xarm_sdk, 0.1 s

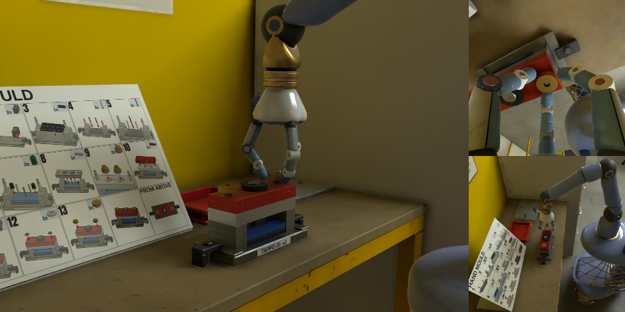R 454 135 116, 1 0 -100, -79 -61 -1, 34, tips 0 -25 146, 22 12 146, -21 12 146. Base. Camera -137 834 295, 70 -70 -16, -71 -71 1
arm.set_servo_cartesian([454.1, 135.4, 115.8, -179.3, -0.5, -52.5])
arm.set_gripper_position(201)
arm.move_thumb(0.0, -25.1, 146.1)
arm.move_index(21.6, 12.0, 146.2)
arm.move_middle(-21.4, 12.3, 145.9)
base.move(0.0, 0.0, 0.0)

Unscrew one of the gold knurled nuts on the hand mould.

arm.set_servo_cartesian([454.1, 135.3, 115.8, -179.3, -0.5, -52.5])
arm.set_gripper_position(0)
arm.move_thumb(0.0, -6.6, 138.0)
arm.move_index(-2.1, -1.3, 133.1)
arm.move_middle(1.1, -0.5, 133.8)
base.move(0.0, 0.1, 0.0)
